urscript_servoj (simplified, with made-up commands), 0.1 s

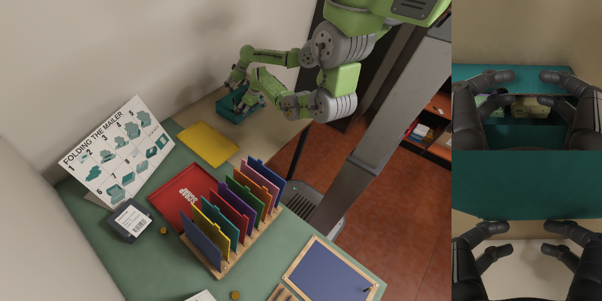R joints -16 27 22 34 14 -73 -53, 681 -55 860, 37 1 -93, -1 100 0, 43, tips 18 -29 132, 18 29 131, -18 28 130, -18 -28 130. L joints -25 -15 54 48 20 -88 -38, 499 33 832, 24 0 -97, 0 100 0, 29, tips 19 23 131, 18 -23 130, -18 -23 130, -18 23 130. Torso joints 815. Base. Camera -127 839 1680, 46 -47 -76, -72 -70 0
right: servoj([-0.2719, 0.4747, 0.3868, 0.5855, 0.2487, -1.2741, -0.9195])
right: rq_move(169)
right: set_thumb([0.018, -0.029, 0.132])
right: set_index([0.018, 0.029, 0.131])
right: set_middle([-0.018, 0.028, 0.130])
right: set_ring([-0.018, -0.028, 0.130])
left: servoj([-0.4327, -0.2639, 0.9354, 0.8451, 0.3435, -1.5355, -0.6688])
left: rq_move(196)
left: set_thumb([0.019, 0.023, 0.131])
left: set_index([0.018, -0.023, 0.130])
left: set_middle([-0.018, -0.023, 0.130])
left: set_ring([-0.018, 0.023, 0.130])
set_torso([0.815])
set_base([0.000, 0.000, 0.0000])

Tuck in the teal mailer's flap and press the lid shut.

right: servoj([-0.2632, 0.4666, 0.4547, 0.5808, 0.3245, -1.4156, -0.8926])
right: rq_move(168)
right: set_thumb([0.018, -0.029, 0.131])
right: set_index([0.018, 0.030, 0.132])
left: servoj([-0.4330, -0.2583, 0.9351, 0.8392, 0.3454, -1.5412, -0.6618])
left: set_middle([-0.018, -0.023, 0.131])
left: set_ring([-0.018, 0.022, 0.131])
set_base([0.000, 0.000, 0.0001])
